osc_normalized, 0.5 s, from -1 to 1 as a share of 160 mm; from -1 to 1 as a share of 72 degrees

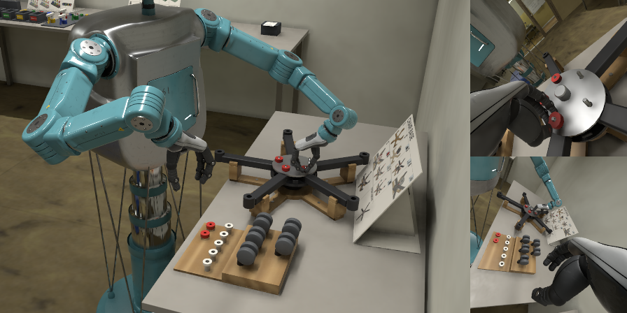R 474 -346 369, 0 0 -100, 26 97 0, 46, tips 15 16 125, 23 77 125, 6 77 126. L 425 296 107, 0 -1 -100, 89 46 -1, 3, tips 3 -38 119, 25 -60 125, 6 -52 123. Base. Camera 1126 -1109 941, -51 73 -46, 81 58 2

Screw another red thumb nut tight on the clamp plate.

[0.000, 0.000, 0.000, 0.000, 0.000, 0.000, 0.04, 0.000, 0.000, 0.000, 0.000, 0.000, 0.000, 0.000, 0.000, 0.000, 0.013, -0.019, 0.004, -0.001, -0.005, 0.000, 0.47, 0.025, 0.168, 0.057, 0.028, -0.151, 0.038, -0.001, -0.119, 0.021, 0.000, 0.000, 0.000]
